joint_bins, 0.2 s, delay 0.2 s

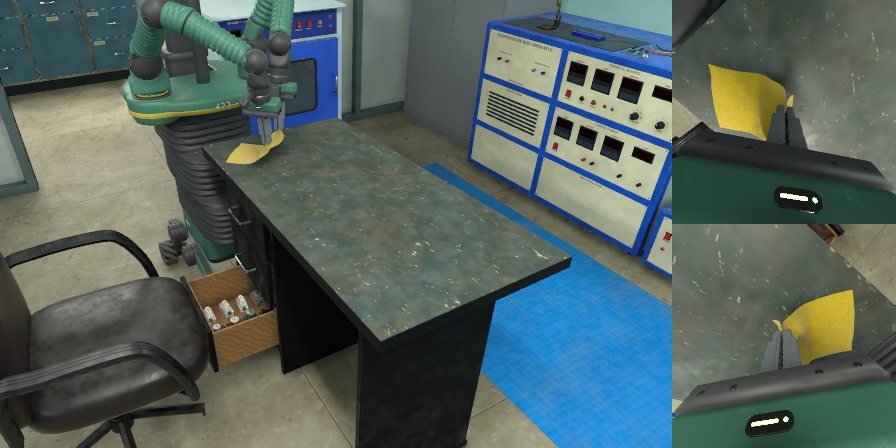R joints 4 45 43 87 -22 62 -93, 478 36 693, -13 12 -98, -72 -69 1, 3. L joints 52 23 68 131 -29 35 -11, 400 118 694, 12 -13 -98, 73 68 -1, 2. Torso joints 528. Base. Camera 1894 -593 1370, -71 45 -55, 53 85 0

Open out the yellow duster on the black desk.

115 146 124 101 124 135 127 0 123 142 114 117 118 128 124 0 128 128 128 128
